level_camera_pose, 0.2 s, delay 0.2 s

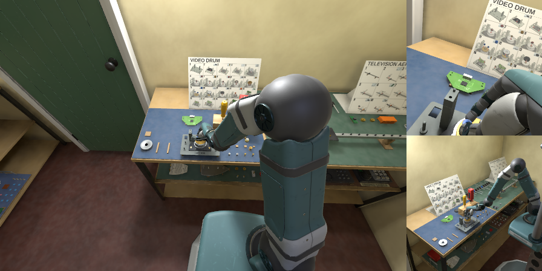R -26 645 477, -44 89 13, 12 -9 99, 0, tips 15 38 124, 16 57 125, 6 44 63. Base. Head 10 53. Camera 729, 0 80 60, 100 0 0
R493661369456589513512491599000t500500500i500500500m500500500 B500500500 E500500

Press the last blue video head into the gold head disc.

R493662370454587515514491599000t501508497i501493498 E499500
